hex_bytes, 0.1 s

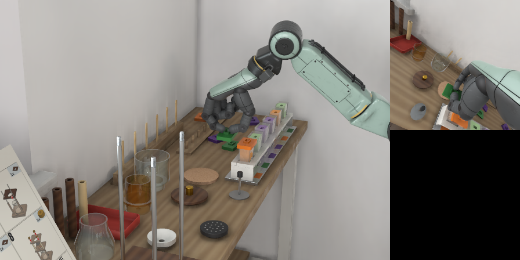R 81 546 1427, 0 100 0, -92 0 39, 2, tips 23 40 129, 25 68 131, 8 54 78, -13 51 69. Base. Camera 681, 0 35 94, 100 -1 0

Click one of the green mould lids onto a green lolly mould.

7447E27FD7FE7FF7E7FFF800800800800800800800800800800800800800800800
